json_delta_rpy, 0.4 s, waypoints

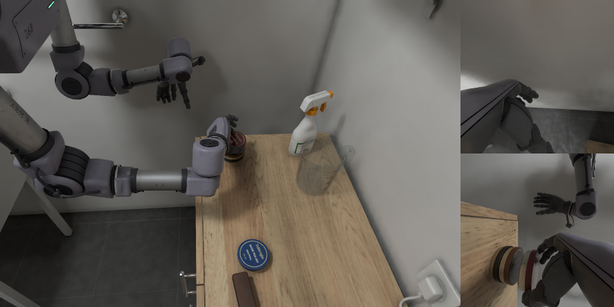R 481 14 91, 69 40 -60, -42 90 12, 66, tips 14 7 124, 25 94 125, 5 82 125, -14 83 122, -36 83 109. L 306 279 38, 13 -25 -96, 57 -77 28, 96, tips 15 12 123, 26 -105 124, 5 -106 125, -16 -106 122, -40 -102 103. Camera 389 -617 712, 9 68 -73, 100 -9 4

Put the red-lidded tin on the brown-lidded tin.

{"right": {"position": {"x": 0.6, "y": 12.5, "z": -19.2}, "grip": 0.53, "thumb": {"thumb_x": 2.6, "thumb_y": 11.4, "thumb_z": 0.1}, "index": {"index_x": -1.0, "index_y": -10.9, "index_z": 0.7}, "middle": {"middle_x": 0.0, "middle_y": -0.2, "middle_z": 0.0}, "ring": {"ring_x": -0.2, "ring_y": -0.2, "ring_z": 0.0}, "little": {"little_x": -0.4, "little_y": -0.1, "little_z": 0.0}}, "left": {"position": {"x": 0.0, "y": 0.7, "z": 0.2}}}
